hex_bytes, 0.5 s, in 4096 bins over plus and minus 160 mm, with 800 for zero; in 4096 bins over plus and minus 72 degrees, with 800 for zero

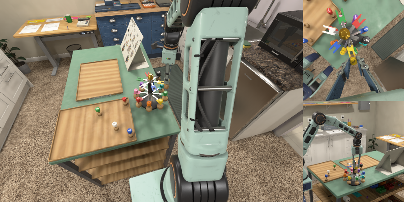R 85 481 565, 0 100 0, 23 0 97, 25. Base. Head -15 50. Camera 703, 0 77 64, 100 0 0

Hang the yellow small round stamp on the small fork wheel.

89980E80E800800800D9A800800800800800
